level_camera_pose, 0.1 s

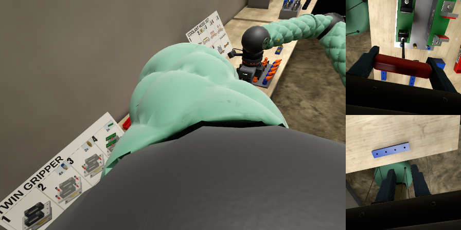R 246 519 650, 0 100 -1, 56 1 83, 28. L 31 474 458, 0 100 1, -76 -1 65, 83. Base. Camera 738, -7 70 72, 99 11 0
R562630412500600499556501583028 L508618365500600501424499565083 B500500500

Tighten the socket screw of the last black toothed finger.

L508619364500600501424499565060
